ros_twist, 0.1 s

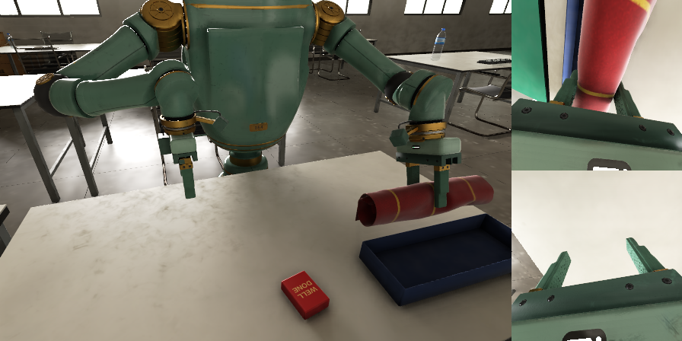R 386 -248 134, 0 0 -100, 100 0 0, 90. L 605 209 131, 36 -1 -93, -93 2 -36, 52. Base. Camera 951 -273 461, -83 27 -48, 32 95 0

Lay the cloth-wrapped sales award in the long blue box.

right_twist: {linear: {x: 0.000, y: 0.000, z: 0.000}, angular: {x: 0.00, y: 0.00, z: 0.00}}
right_gripper: {position: 0.090}
left_twist: {linear: {x: 0.113, y: 0.074, z: -0.005}, angular: {x: 0.00, y: 0.00, z: 0.00}}
left_gripper: {position: 0.047}
cmd_vel: {linear: {x: 0.000, y: 0.000}, angular: {z: 0.00}}
